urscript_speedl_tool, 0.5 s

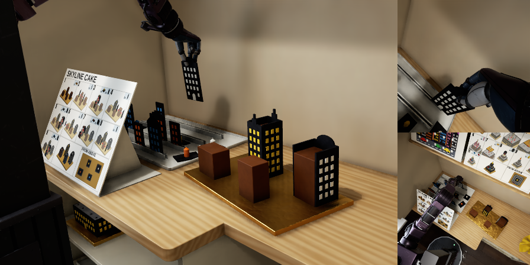R -47 223 1386, 7 99 7, 70 -10 71, 0, tips 13 33 105, 20 46 105, 5 45 105, -9 34 50, -18 34 45. Base. Camera 486, -2 31 95, 100 8 0

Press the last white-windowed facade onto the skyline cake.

speedl(in_tool([-0.058, 0.023, -0.078, -0.20, 0.04, -0.19]), a=5)
rq_move(255)
set_thumb([0.000, 0.000, 0.000])
set_index([0.000, 0.000, 0.000])
set_middle([0.000, 0.000, 0.000])
set_ring([0.000, 0.000, 0.000])
set_little([0.000, 0.000, 0.000])
set_base([0.000, 0.000, 0.000])
